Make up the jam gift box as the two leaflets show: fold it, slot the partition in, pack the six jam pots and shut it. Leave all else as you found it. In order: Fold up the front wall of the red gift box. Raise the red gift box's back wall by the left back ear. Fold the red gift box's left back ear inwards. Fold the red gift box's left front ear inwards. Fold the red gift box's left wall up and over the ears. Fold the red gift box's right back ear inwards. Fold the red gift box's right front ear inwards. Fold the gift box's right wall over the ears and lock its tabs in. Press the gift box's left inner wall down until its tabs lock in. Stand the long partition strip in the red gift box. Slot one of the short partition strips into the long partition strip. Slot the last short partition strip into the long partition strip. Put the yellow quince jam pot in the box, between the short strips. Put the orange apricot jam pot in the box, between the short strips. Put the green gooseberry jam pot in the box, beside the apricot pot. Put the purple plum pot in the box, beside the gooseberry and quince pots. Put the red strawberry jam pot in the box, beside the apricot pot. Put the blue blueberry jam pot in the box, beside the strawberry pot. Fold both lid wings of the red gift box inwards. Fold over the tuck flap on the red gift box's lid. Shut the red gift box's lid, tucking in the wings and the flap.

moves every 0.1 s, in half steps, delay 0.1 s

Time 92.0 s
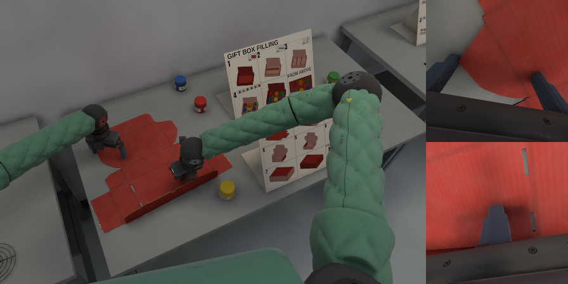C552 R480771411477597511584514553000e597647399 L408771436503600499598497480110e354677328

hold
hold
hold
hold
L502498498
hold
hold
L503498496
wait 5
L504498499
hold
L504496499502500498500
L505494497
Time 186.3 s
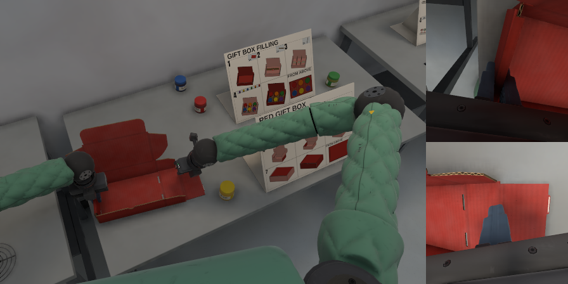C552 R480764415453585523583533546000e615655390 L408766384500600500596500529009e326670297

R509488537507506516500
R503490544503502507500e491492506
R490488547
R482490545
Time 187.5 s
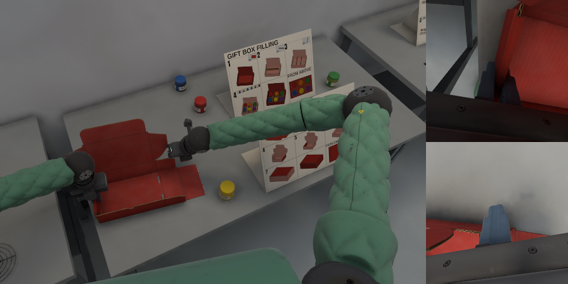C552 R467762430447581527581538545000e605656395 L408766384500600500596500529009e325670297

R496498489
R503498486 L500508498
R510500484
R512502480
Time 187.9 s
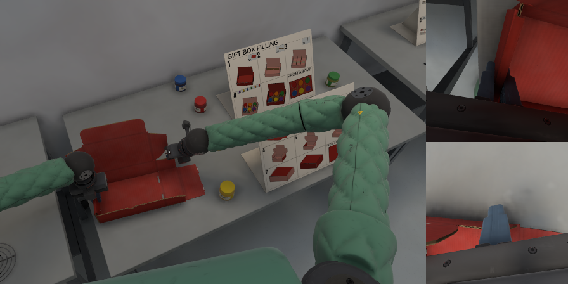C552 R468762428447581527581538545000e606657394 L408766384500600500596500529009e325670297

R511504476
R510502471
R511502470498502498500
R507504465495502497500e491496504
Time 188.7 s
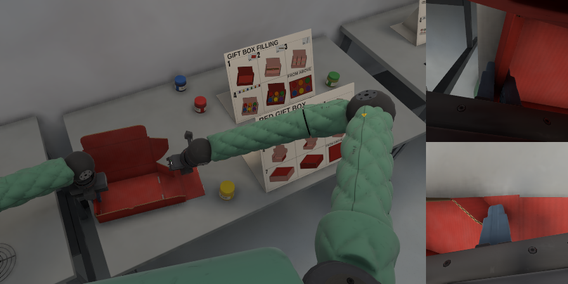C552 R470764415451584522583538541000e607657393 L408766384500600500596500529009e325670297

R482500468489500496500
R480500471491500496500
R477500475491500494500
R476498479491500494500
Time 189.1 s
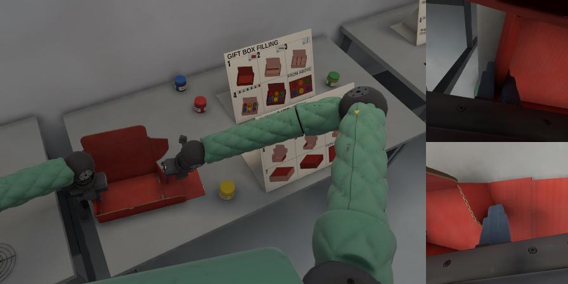C552 R466765409454588515584538538000e602656396 L408766384500600500596500529009e325670297

R477498483491500496500
R479498485491502496500
R480496488491500496500
R482496490491500496500
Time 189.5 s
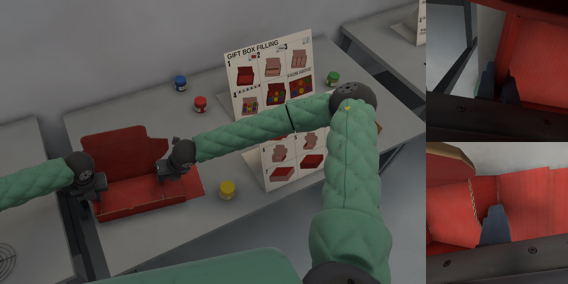C552 R461765406457590509586537535000e595655398 L408766384500600500596500529009e325670297

R485498495493500496500e465492511
R485498495495500497500
R487498495
R489500496498500500500
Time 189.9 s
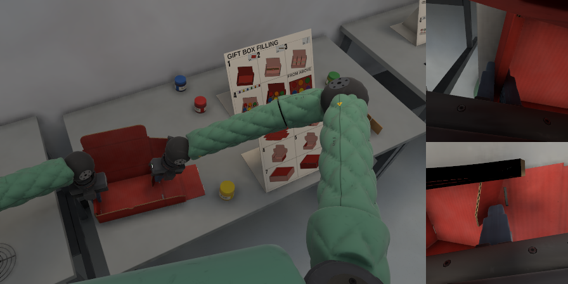C552 R458765406459591505587537533000e591654400 L408766384500600500596500529009e326670297

R490498498498500500500
R492498498
R496498497
hold
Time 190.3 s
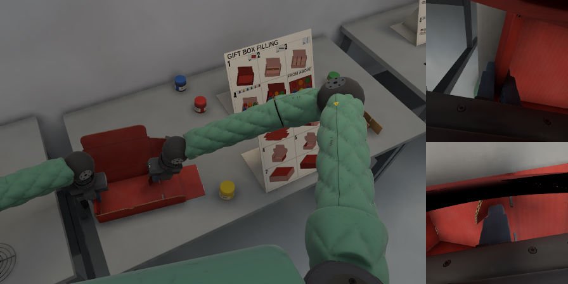C552 R456765406459591505587537533000e589654400 L408766384500600500596500529009e326670297

hold
hold
R506498499
R512498501
R520498502
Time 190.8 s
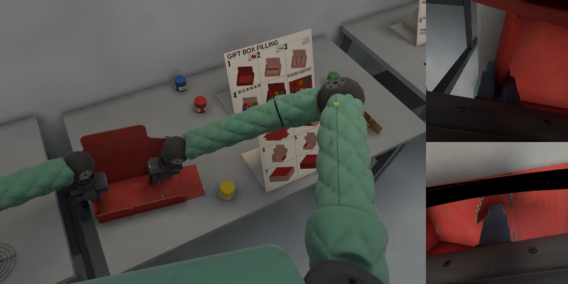C552 R457765406459591505587537533000e591654400 L408766384500600500596500529009e326670297

R524496503
R532496503
R539496500
R546496495e531492490
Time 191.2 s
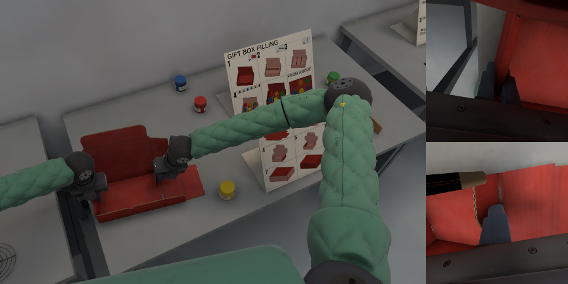C552 R463765407459591505587537533000e597653398 L408766384500600500596500529009e326670297

R553494491
R553494489
R552496484
R550496478 L500510498
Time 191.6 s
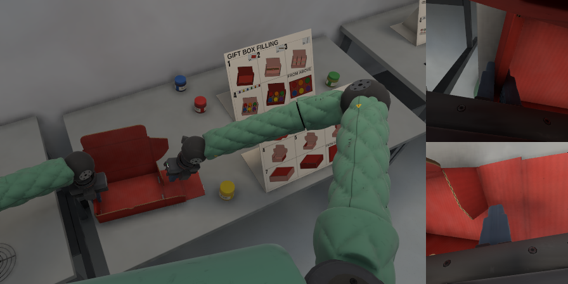C552 R474764405459591505587537533000e607651394 L408766384500600500596500529009e326669297

R549498473
R547498469 L500508498
R544498466e532498484
R541500462
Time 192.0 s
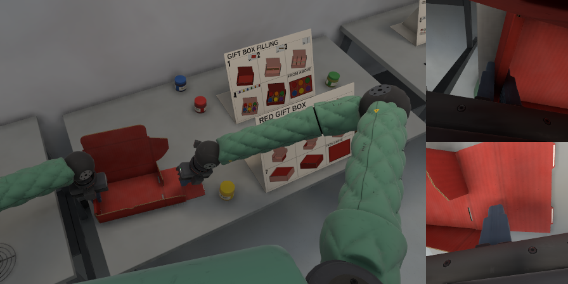C552 R485764399459591505587537533000e617651389 L408766384500600500596500529009e326670297

R533498458
R525500450
R515502448
R499502449e493512503
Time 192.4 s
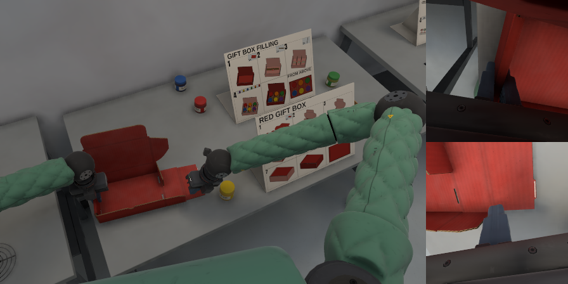C552 R491764390459591505587537533000e624653385 L408766384500600500596500529009e326670297

R483502454
R471500463
R467500473
R466498487
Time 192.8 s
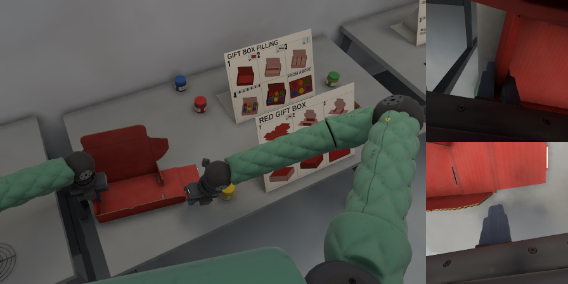C552 R487765382459591505587537533000e620656387 L408766384500600500596500529009e326670298

R470496496
R477496501
R485498503
hold
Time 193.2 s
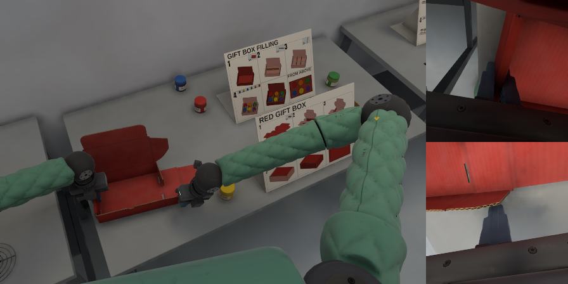C552 R482765381459591505587537533000e615657389 L408766384500600500596500529009e326670298

hold
R500498498
hold
R500498500
R497498505
R495498513e483492511
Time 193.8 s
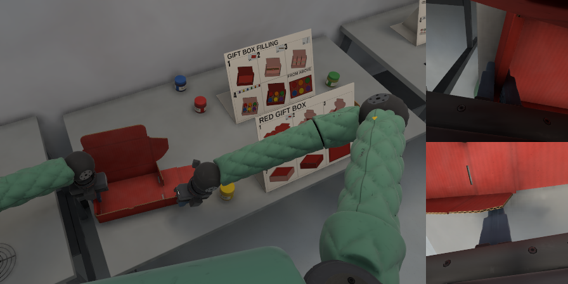C552 R481765382459591505587537533000e615657390 L408766384500600500596500529009e326670298

R495496515
R497496516
R496496518
R494498517
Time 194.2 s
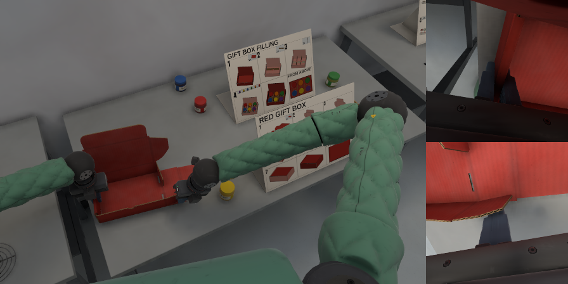C552 R480765386459591505587537533000e614655391 L408766384500600500596500529009e326671297

R490498518
R488498520
R486498519
R484498519
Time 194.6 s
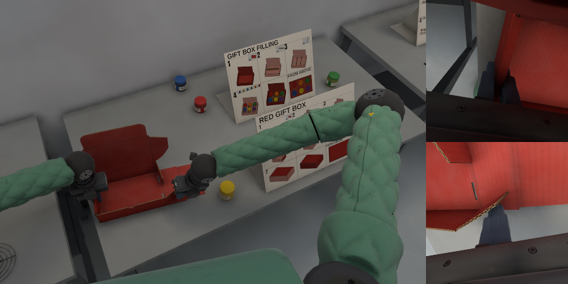C552 R478765390459591504587537533000e611655392 L408766384500600500595500530009e326671297

R480498518
R476498515
R473498513e462498516
R471498510
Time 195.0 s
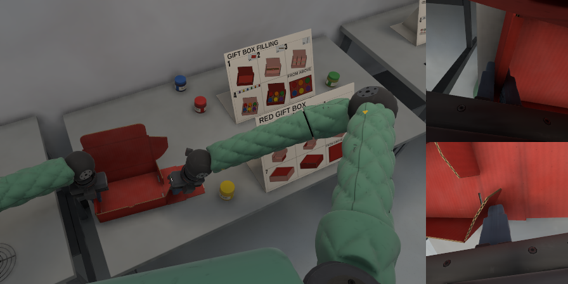C552 R474765394459591504587537533000e606654394 L408766384500600500595500530009e326670297

R471498504
R471498500
R472496498
R474496497
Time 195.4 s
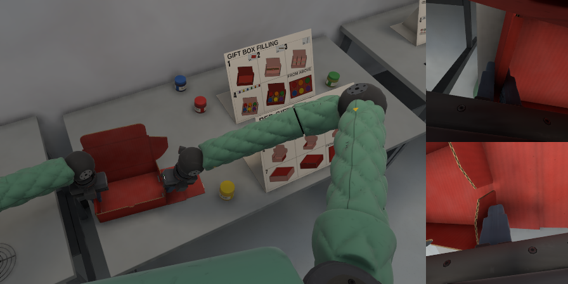C552 R468765395459591504587537533000e600655397 L408766384500600500596500530009e326670297

R480496496
R483496494
R483496492
R486498491
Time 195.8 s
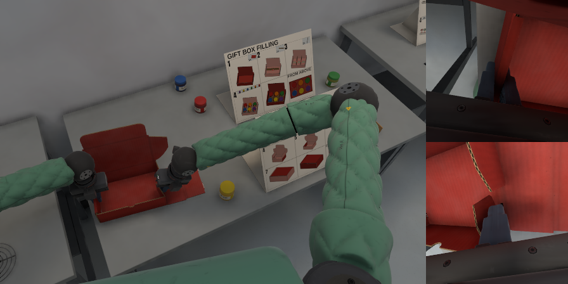C552 R463765395459591504587537533000e597656398 L408766384500600500596500530009e326670297

R488500491
R489500494
R491498494
R493498494
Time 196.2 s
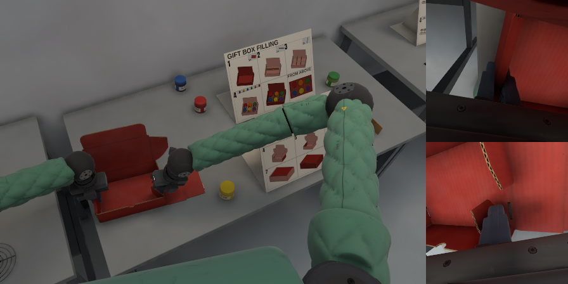C552 R461765394459591505587537533000e595657398 L408766384500600500596500530009e326670297

hold
hold
hold
R507498497
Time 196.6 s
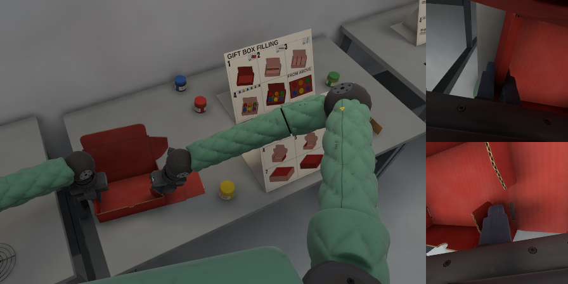C552 R460765393459591505587537533000e594657398 L408766384500600500596500529009e326670297

R513496499e500494500
R520498502
R525498505500500500514
R535498509498500500506 L501510496
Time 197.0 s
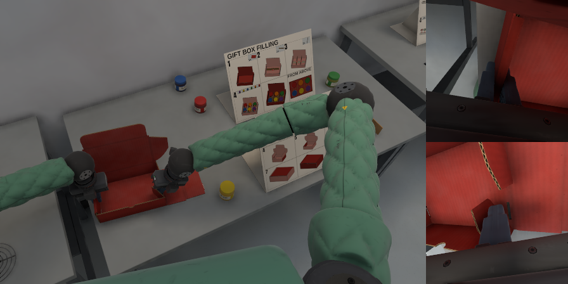C552 R463765394459591505587537533000e598656397 L408766384500600500596500529009e326670298

R540494513496500501514
R544488515489500502500 L501508496
R547482520484500501523
R544476524480500500500e526470491
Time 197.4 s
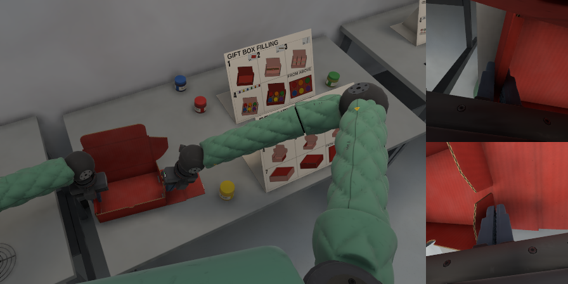C552 R472763397459591499587540531019e606651394 L408766384500600500596500529009e326670297

R544474524479498502527
R544472526485498503500
R542474523491500504531
R536474522495500505500 L501510496
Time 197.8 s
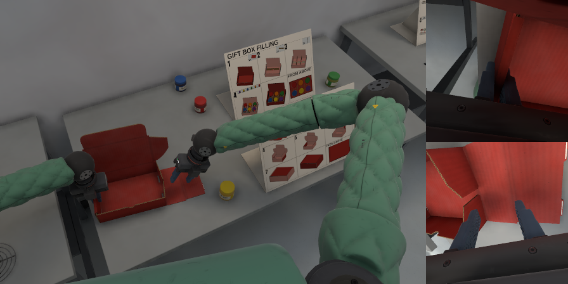C552 R482758403457590488586545526062e616648390 L408766384500600500596500529009e326670298

R531476519499500504519
R523480515499500504500 L499508496
R520482512500500502508e511498494
R514486509500500502500
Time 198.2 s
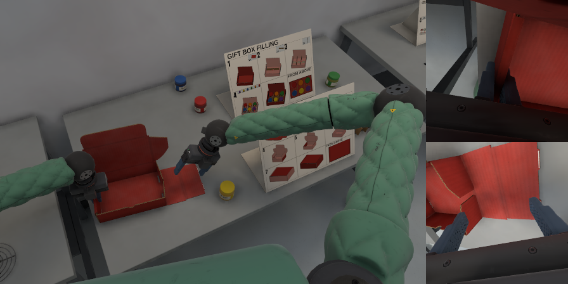C552 R488754407454588486584548525100e622647387 L408766384500600500596500529009e326670297

R509488506
hold
hold
hold
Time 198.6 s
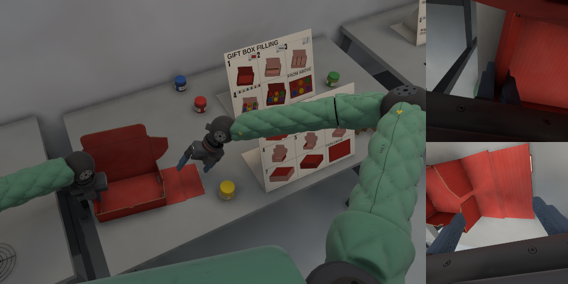C552 R490753409453587486584549525100e624646386 L408766384500600500596500529009e326670297

L499500496
L499502496
hold
L499502494500500498500
L499500494501500494500
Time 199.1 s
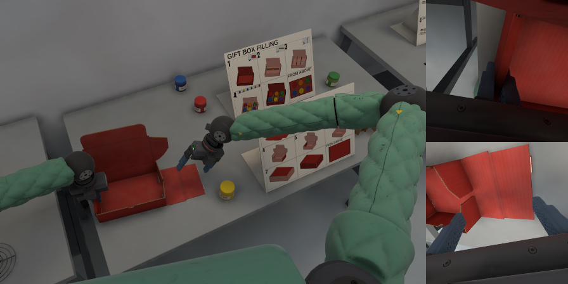C552 R490753409453587486584549525100e624646386 L408766384500600500596500529009e325670297

L499500496502500492500
L498500498504500491500
L498500498504500491500
L496500497504500489500
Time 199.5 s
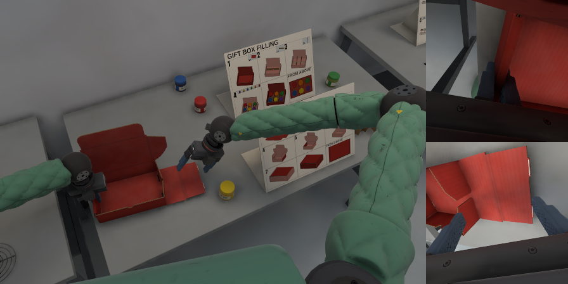C552 R490752409453587486584549525100e624646386 L408766384505600501596494529009e324671294

L495500497505500487500
L495500497505500487500
L495500495504500489500
L496500497502500490500
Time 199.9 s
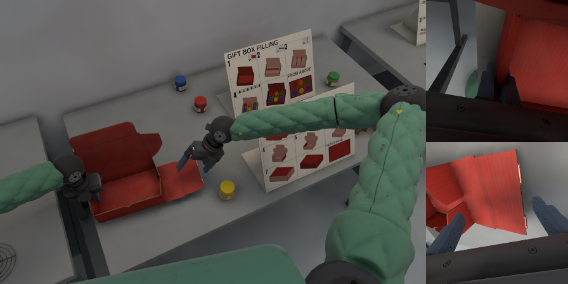C552 R490753409453587486584549525100e624646386 L407766384514599504595485529009e321672289

L498500498501500494500
L498500498501500494500
hold
hold
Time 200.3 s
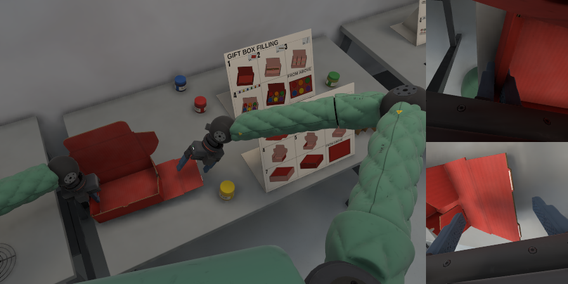C552 R490753409454587486584548525100e624646386 L407766384519598506594480528009e321673287

hold
hold
R488496498496500507503 L498500498500500498500
R476494497495500513496
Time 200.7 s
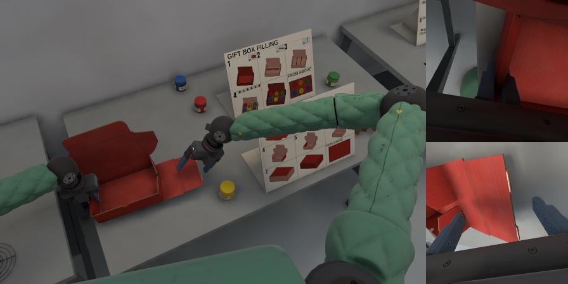C552 R489752409452586485583550525100e624647386 L407766384520598506594480528009e321673286

R473494494495500515500
R475494493494498517492
R477490493494500517500 L500500498500500502500
R481488494497500516500 L501502496499500504500
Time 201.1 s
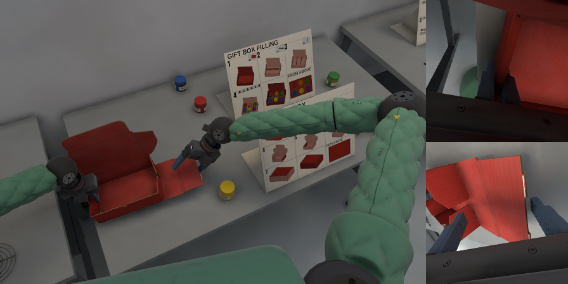C552 R484752408442579481576561523095e625652385 L407766384519598506594480528009e321673287

R487490495498500510500 L503502496499500504500
L502502498499500506500
L502502498498500508500
L502502498498500510500
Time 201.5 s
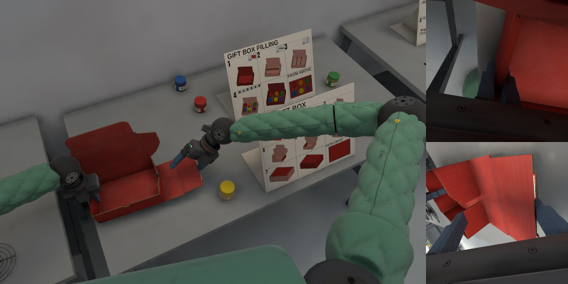C552 R482751408439577481573564522095e625654384 L407766384515599504595485529009e322673289

L504502499498500512500
L504502499498500512500e517496534
L504502499498500512500
L502502498498500512500
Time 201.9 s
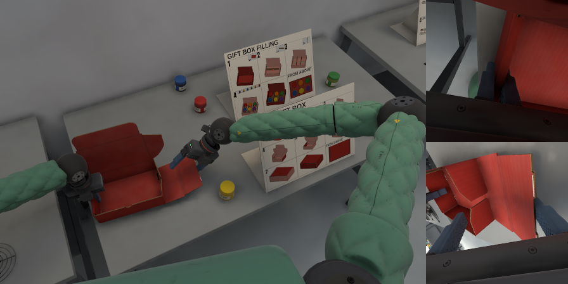C552 R482751408439576481573564522095e625654384 L408766384506600502595494529009e324671294

L502502498498500510500
L503502496499500506500
L501504496499500506500
L500504498499500506500
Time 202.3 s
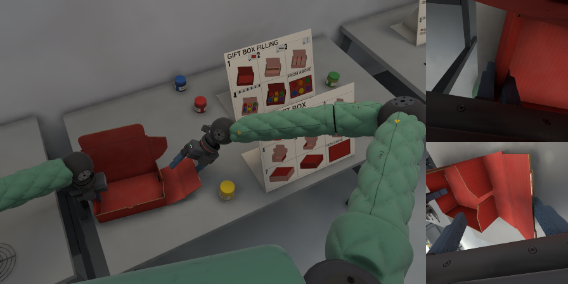C552 R482751408439576481573564522095e625654384 L408766384501600500596499529009e325670297

hold
hold
hold
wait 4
R493486494500500500485
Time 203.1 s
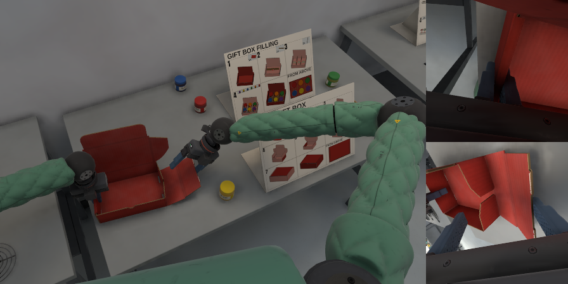C552 R482751408439576481573564522095e625654384 L409766384500600500596500529009e326670297

R488476491500500500470e485492511
R483472492
R483474494502500500484
R483478492
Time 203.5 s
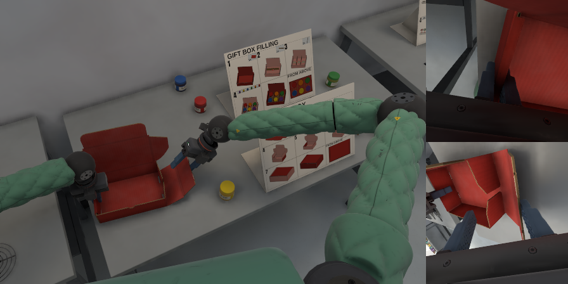C552 R479746407438576481573564522051e624651385 L409766384500600500596500529009e325671297

R484482490500500500487
R481484492
R477484491500500500490
R475484491
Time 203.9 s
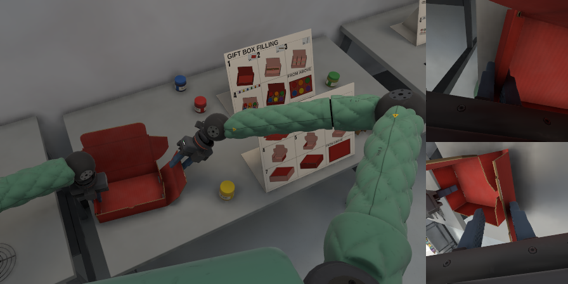C552 R475743405438576481573564522028e622650387 L409766384500600500596501529009e325671297

R473484490500500500494
R470486488
R466486487e463496519
R464488486
